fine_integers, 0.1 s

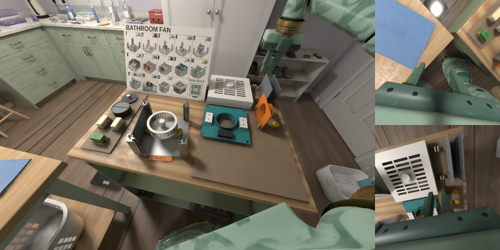R 556 -462 1030, 0 0 -100, -48 -88 0, 18. L 399 401 1072, 0 0 -100, 0 -100 0, 60. Base. Head -17 50. Camera 184 -22 1265, 61 -19 -77, -29 -96 0
55562,-46222,103048,-30419,7728,-33,1818,39885,40130,107195,31391,-67,-35,5997,0,0,0,-2957,8739

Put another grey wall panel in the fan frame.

56373,-50256,101434,-30424,7819,-23,1818,39911,40154,107171,31394,-67,-45,5997,0,0,-1,-2947,8739
